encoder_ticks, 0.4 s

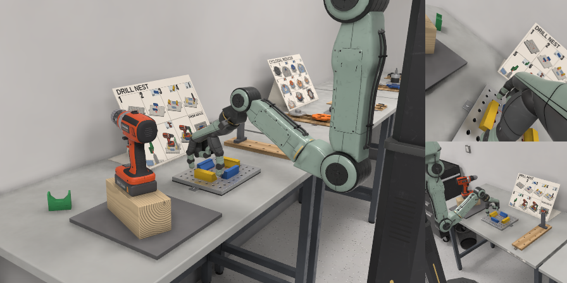R joints 2 -8 127 4 -81 -6, 499 21 44, 1 0 -100, 100 9 1, 57, tips 19 4 149, 19 108 150, 8 53 85, -13 49 77. Torso joints 700. Base. Camera -328 995 527, 61 -74 -30, -77 -64 2
2069,1953,3489,2097,1126,1978,57,19,4,149,19,108,150,8,53,85,-13,49,77,700,0,0,2048

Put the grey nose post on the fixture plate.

2132,2038,3517,2032,1013,2064,57,19,5,149,19,108,150,8,53,89,-13,49,79,700,0,0,2048
